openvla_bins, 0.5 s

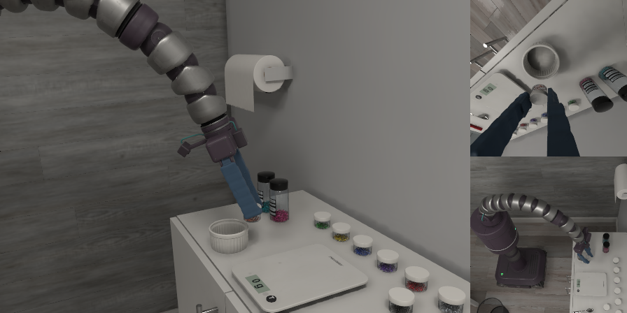R 41 108 962, 42 88 22, 6 -27 96, 42. Camera 459, -5 -96 -27

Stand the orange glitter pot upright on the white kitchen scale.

180 148 60 128 128 128 73
